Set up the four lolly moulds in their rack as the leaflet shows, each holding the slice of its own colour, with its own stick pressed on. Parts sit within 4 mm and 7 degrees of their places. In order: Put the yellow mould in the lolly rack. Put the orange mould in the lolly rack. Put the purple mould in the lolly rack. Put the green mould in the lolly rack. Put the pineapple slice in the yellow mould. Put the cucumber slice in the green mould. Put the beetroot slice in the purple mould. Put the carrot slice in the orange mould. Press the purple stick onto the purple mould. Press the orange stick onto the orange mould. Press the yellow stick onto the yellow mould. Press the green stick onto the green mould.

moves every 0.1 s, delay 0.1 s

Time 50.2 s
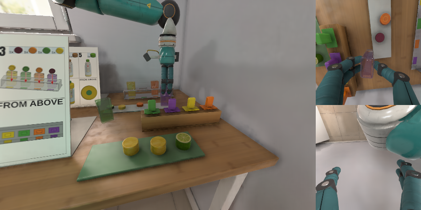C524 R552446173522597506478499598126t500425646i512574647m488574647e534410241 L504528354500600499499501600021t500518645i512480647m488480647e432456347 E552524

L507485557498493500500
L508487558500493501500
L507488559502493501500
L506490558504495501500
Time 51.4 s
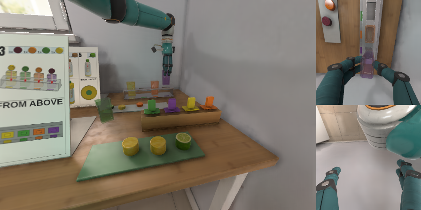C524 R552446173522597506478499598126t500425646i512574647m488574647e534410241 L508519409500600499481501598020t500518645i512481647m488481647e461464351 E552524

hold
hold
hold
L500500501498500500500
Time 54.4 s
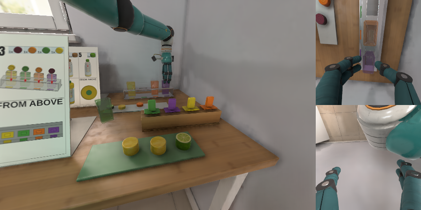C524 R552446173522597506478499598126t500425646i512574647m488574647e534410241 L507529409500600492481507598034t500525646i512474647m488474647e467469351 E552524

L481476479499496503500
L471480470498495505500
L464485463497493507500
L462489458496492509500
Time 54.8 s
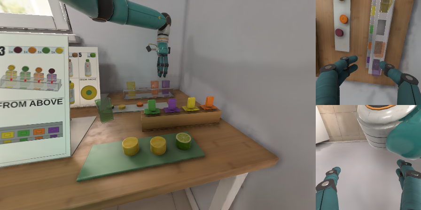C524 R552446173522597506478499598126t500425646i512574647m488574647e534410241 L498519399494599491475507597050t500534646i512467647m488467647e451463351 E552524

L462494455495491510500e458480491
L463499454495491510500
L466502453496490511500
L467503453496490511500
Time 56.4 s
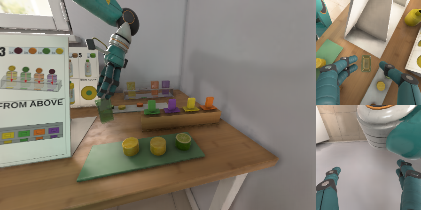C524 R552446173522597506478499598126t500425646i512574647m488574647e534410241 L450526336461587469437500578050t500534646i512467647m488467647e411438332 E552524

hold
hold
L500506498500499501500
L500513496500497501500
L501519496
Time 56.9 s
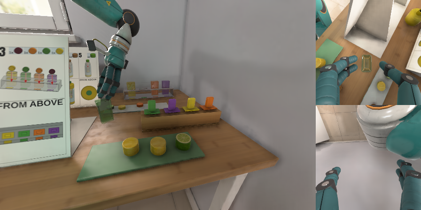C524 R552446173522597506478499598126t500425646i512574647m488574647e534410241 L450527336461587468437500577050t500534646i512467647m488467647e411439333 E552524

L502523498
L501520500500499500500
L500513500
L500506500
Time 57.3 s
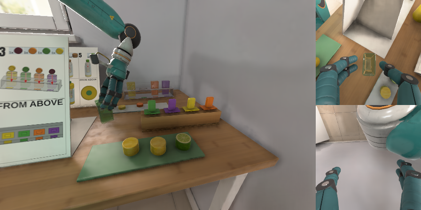C524 R552446173522597506478499598126t500425646i512574647m488574647e534410241 L450535335462586467435500576050t500534646i512467647m488467647e414443336 E552524

hold
hold
hold
L500500500t500492500i500509500m500509500
Lt500488500i500512500m500512500
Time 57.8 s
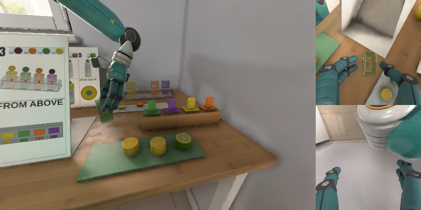C524 R552446173522597506478499598126t500425646i512574647m488574647e534410241 L450537335462586467434500575050t500534646i512467647m488467647e414444336 E552524

Lt500488500i500513500m500513500
L500499500t500488500i500513500m500513500
Lt500497499i500503499m500503499
L500497501t500490496i500508497m500508497
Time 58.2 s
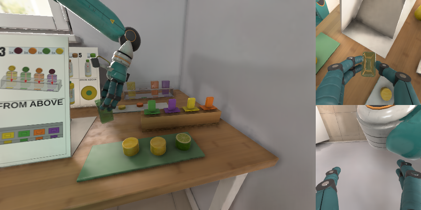C524 R552446173522597506478499598126t500425646i512574647m488574647e534410241 L450537335462586467434500575023t500521646i512481647m488481647e414444336 E552524

L502491503500501500500t500481492i500514494m500513494
L505484509500502500500t500477490i500517493m500517493
L511480526500504500500
L518479545499508499500i500518493m500517493
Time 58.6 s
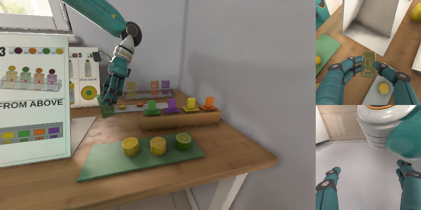C524 R552446173522597506478499598126t500425646i512574647m488574647e534410241 L452532338461586468436500577020t500519645i512482646m488482646e414443336 E552524

L525482553499511499500
L529486555499513499500e529524521
L529490556499515499500e535524521
L527492557500516500500e537523518
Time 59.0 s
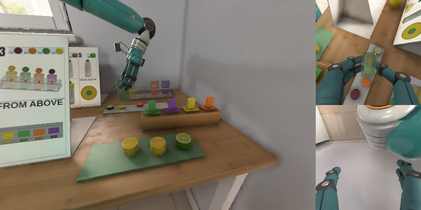C524 R552446173522597506478499598126t500425646i512574647m488574647e534410241 L462525360458587473450503586020t500519645i512482646m488482646e422451342 E552524

L523493558502516501500e539521516
L520491558502516501500
L517490556502514501500
L514491553503512501500
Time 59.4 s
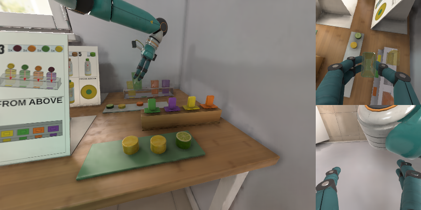C524 R552445173522597506478499598126t500425646i512574647m488574647e534410241 L472520385453587483470503595020t500519645i512482646m488482646e438458349 E552524

L509495541503509501500
L506499529502506501500
L502505516
L500510507
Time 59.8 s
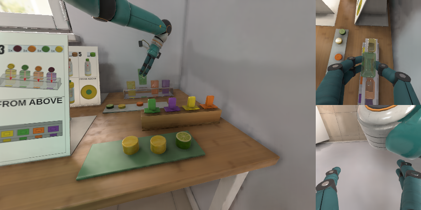C524 R552445173522597506478499598126t500425646i512574647m488574647e534410241 L475518401451587489480501598020t500519645i512482646m488482646e453462352 E552524

L499510503
L499507502501501500500
L499504501
hold
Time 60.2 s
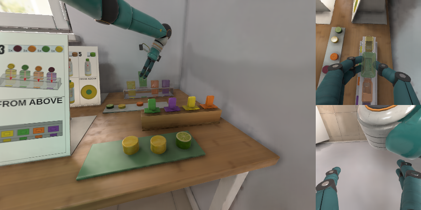C524 R552445173522597506478499598126t500425646i512574647m488574647e534410241 L475522402451587491481500598020t500519645i512482646m488482646e455464352 E552524

hold
hold
L501501500498499500500
L501502501497499500500
L501506501
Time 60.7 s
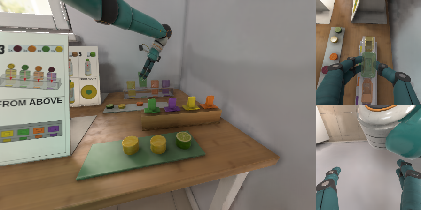C524 R552445173522597506478499598126t500425646i512574647m488574647e534410241 L475522402451586490481501598020t500519645i512482646m488482646e456465352 E552524

L500510500499500500500
L500508500
hold
L500500500
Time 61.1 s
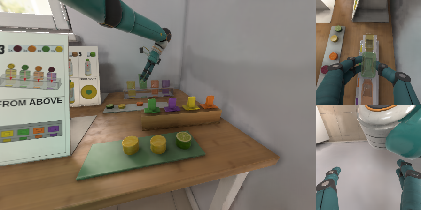C524 R552445173522597506478499598126t500425646i512574647m488574647e534410241 L475525402451586488480503598020t500519645i512482646m488482646e458466352 E552524

hold
L500501500
L501510501
L502519501
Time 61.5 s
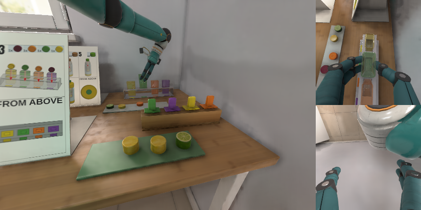C524 R552445173522597506478499598126t500425646i512574647m488574647e534410241 L475526403451586488480503598020t500519645i512482646m488482646e457466352 E552524

L501522500
L500518499
L500512499
hold
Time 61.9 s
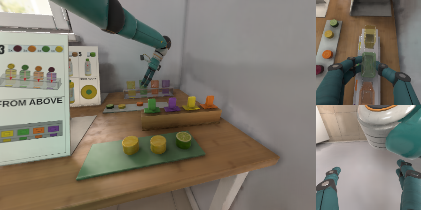C524 R552445173522597506478499598126t500425646i512574647m488574647e534410241 L475534402451586488480503598020t500519645i512482646m488482646e459470352 E552524

L501501500
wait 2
L501501500500500500500t500489496i500509497m500509497
L501502500t500501500i500501500m500501500
Lt500501500i500499500m500499500
L500499501t500502500i500497500m500497500
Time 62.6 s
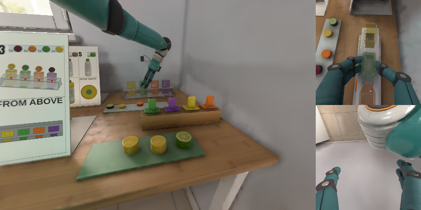C524 R552445173522597506478499598126t500425646i512574647m488574647e534410241 L476535402451586488480502598023t500521645i512481646m488481646e459471352 E552524

L499490500t500503500i500496500m500496500
L498478498t500507500i500492500m500492500
L494469492499500501500
L489467483497499503500
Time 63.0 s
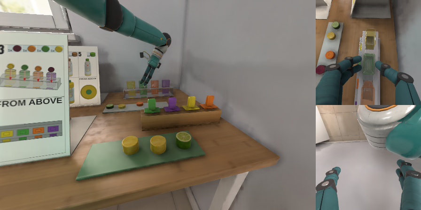C524 R552445173522597506478499598126t500425646i512574647m488574647e534410241 L475529402451586488480503598034t500526645i512475646m488476646e458469352 E552524

L482478468493499507500t500502500e477478498
L477494453489499512500e478478497
L474510446486497517500e489485498
L475523444485496521500e501497500
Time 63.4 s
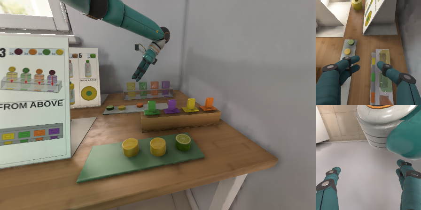C524 R552447173522597506478499598126t500425646i512574647m488574647e533410241 L467523386440577478478511597040t500529645i512472646m488472646e448461351 E552524

L477526448486496521500e510501501
L479529453487496520500e518505502
L484526463491496515500e518506501
L489524473494497510500e512511501
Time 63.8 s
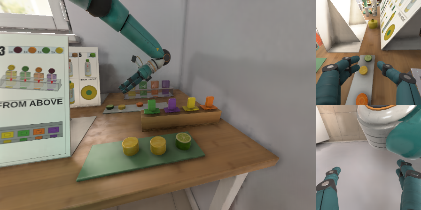C524 R552446173522597505478499598126t500425646i512574647m488574647e534409241 L457533364423551462469521593040t500529645i512472646m488472646e451459351 E552524

L495517486
L499515494
L501507499
hold
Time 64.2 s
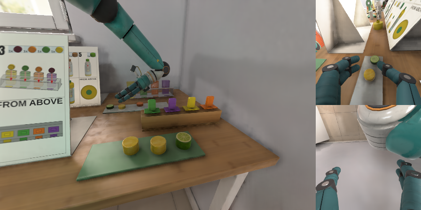C524 R552446173522597506478499598126t500425646i512574647m488574647e534410241 L455539359421545459466522591040t500529645i512472646m488472646e454463352 E552524

hold
L500500501
hold
L501501500
L503508499
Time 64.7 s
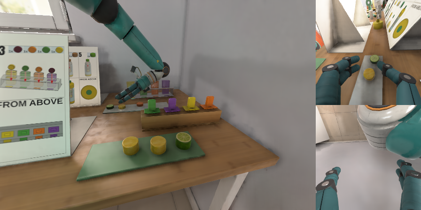C524 R552446173522597506478499598126t500425646i512574647m488574647e534410241 L455540359421546459466522591040t500529645i512472646m488472646e455464352 E552524

L505515499
L504518499
L502516500
L500510500
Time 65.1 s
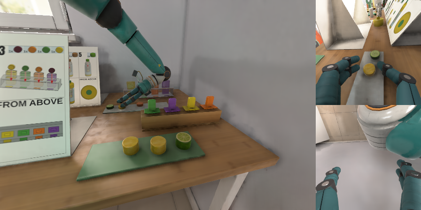C524 R552446173522597506478499598126t500425646i512574647m488574647e534410241 L457544359421545459465523591040t500529645i512472646m488472646e458468352 E552524

hold
hold
Lt500501501
Lt500497501i500504500m500503500
Lt500489500i500512500m500511500
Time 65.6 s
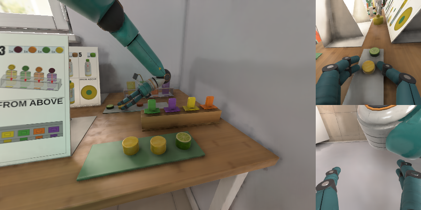C524 R552446173522597506478499598126t500425646i512574647m488574647e534410241 L457547359421545459465522591039t500528645i512472646m488472646e459469352 E552524

L501502500t500488500m500511500
Lt500495500i500507500m500507500
Lt500499499i500499499m500501499
Lt500495497i500501498m500505497
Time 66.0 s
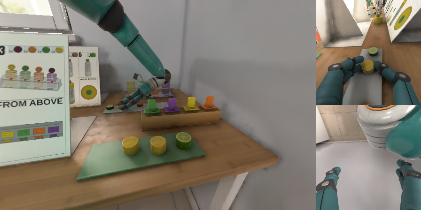C524 R552446173522597506478499598126t500425646i512574647m488574647e534410241 L457547359421545459465522591024t500521646i512482647m488478647e459469352 E552524

L500498500t500491496i500503498m500507497
L501491500501500499500
L500482501505498498500t500495499i500502500
L499472504512493495500t500499500i500498501m500506499
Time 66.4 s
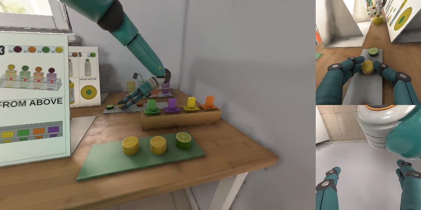C524 R552446173522597506478499598126t500425646i512574647m488574647e534410241 L457546359421546459466522591021t500519644i512484645m488478646e458468352 E552524

L498466508519488492500
L499468511522486490500m500505499
L499472512523485490500t500497499i500500501m500505499
L500474514524485490500
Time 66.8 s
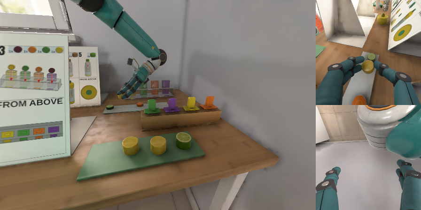C524 R552446173522597506478499598126t500425646i512574647m488574647e534410241 L457534362433564462454504589023t500520645i512483645m488478646e444455350 E552524

L500476516524485490500
L500478516523486491500
L500479516523486491500
L500482517524486490500
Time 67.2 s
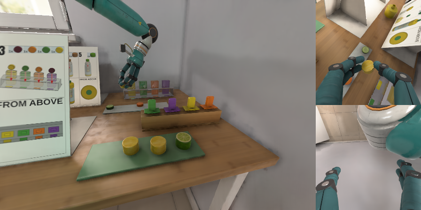C524 R552446173522597506478499598126t500425646i512574647m488574647e534410241 L457524369451583476435483574023t500520645i512483646m488478646e428447344 E552524

L500485518524486490500
L500487520524485490500
L501489521524486490500
L500493522524486490500
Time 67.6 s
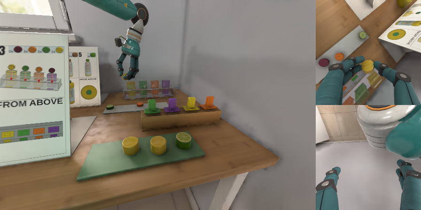C524 R552446173522597506478499598126t500425646i512574647m488574647e534410241 L458517377467594499418471549023t500520645i512483646m488478646e416444338 E552524

L499497524524486490500
L500501526523486490500
L502504527521487491500
L501508524517490493500t500496499i500501499m500506498
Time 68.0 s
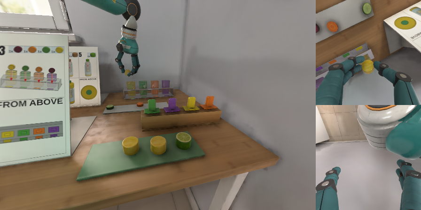C524 R552446173522597506478499598126t500425646i512574647m488574647e534410241 L458515387477594524407471523023t500520645i512483646m488478646e410444333 E552524

L500510518512494495500t500495499i500502499m500507498
L500510510506497497500t500493499i500502499m500508498
L500509504502499499500t500495499
L500507501t500497499i500499500m500506499
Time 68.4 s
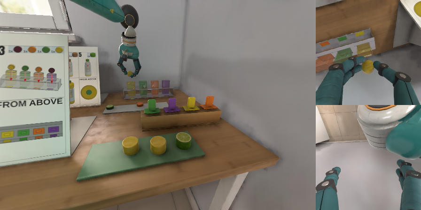C524 R552446173522597506478499598126t500425646i512574647m488574647e534410241 L458519396481589542403477505021t500520645i512485645m488478646e410444333 E552524

L500505499
L500503499
hold
hold
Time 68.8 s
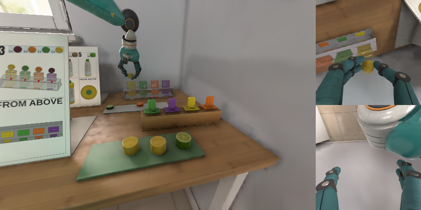C524 R552446173522597506478499598126t500425646i512574647m488574647e534410241 L458521397481589542403477504022t500520645i512484645m488478647e410444334 E552524

hold
L499506500501501500500
L499512499502503500500
L499514499
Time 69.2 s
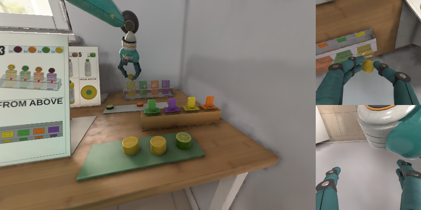C524 R552446173522597506478499598126t500425646i512574647m488574647e534410241 L458523396481588543403477505022t500520645i512484645m488478647e410444334 E552524

L500512499
L501507499
Lm500506498
Lt500494499i500501500
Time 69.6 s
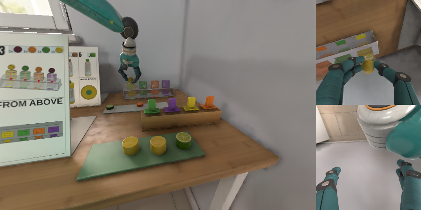C524 R552446173522597506478499598126t500425646i512574647m488574647e534410241 L458527396482588544403477506022t500521645i512484645m488479646e411444335 E552524

Lt500493498m500506498
Lt500492497i500502499m500507498
L499502500t500496498m500504499
Lt500501500i500499500m500501500
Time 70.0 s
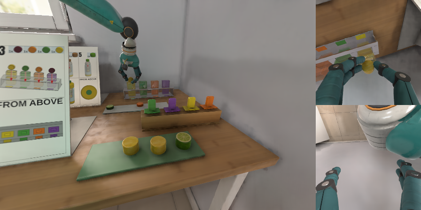C524 R552446173522597506478499598126t500425646i512574647m488574647e534410241 L458527396482588544403477506021t500520645i512485645m488479646e411444334 E552524

L499502500t500502500i500497500m500499500
Lt500503500i500496501m500497500
L499497499498501501500t500503500i500495501m500495501
L499489496496502501500t500507500i500491501m500491501
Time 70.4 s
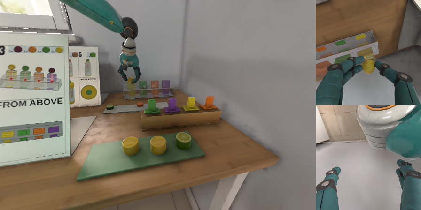C524 R552446173522597506478499598126t500425646i512574647m488574647e534410241 L458527396482588544403477507026t500524646i512482645m488479645e411444334 E552524

L497483489490503501500t500507500i500490501m500490501
L493483477481506503500i500491501m500495500e491501494
L490487471474509504500
L489492472471510504500
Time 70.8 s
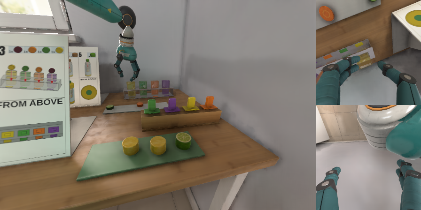C524 R552446173522597506478499598126t500425646i512574647m488574647e534410241 L456521389482595527404477518043t500531646i512472647m488470647e408444332 E552524

L487497474469510505500
L488502476469510505500
L488506478469511504500
L488511480470511504500
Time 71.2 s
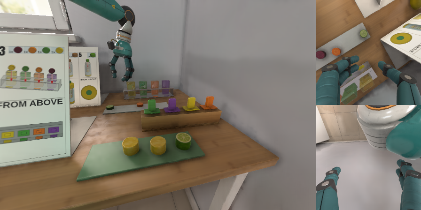C524 R552446173522597506478499598126t500425646i512574647m488574647e534410241 L451520378478597492409483539044t500531646i512471647m488470646e411445334 E552524

L489515480470510505500
L490518480471510505500
L491520480471510505500
L491523479471510504500
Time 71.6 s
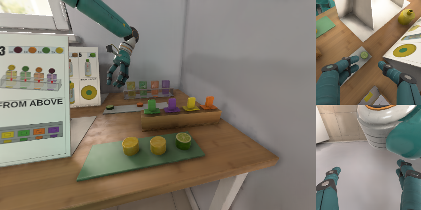C524 R552446173522597506478499598126t500425646i512574647m488574647e534410241 L446525368468583455418499557044t500531646i512471647m488470646e421447341 E552524

L493525480475509504500e535520516
L496526483480507503500
L499522489488504502500
L499518495494502501500
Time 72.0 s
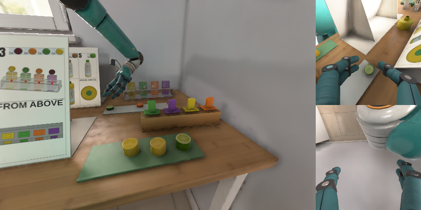C524 R552447173522597506478499598126t500425646i512574647m488574647e534410241 L443537359456558431425519564044t500531646i512471647m488470646e436456348 E552524

L499511500499501500500
hold
L500501500
hold
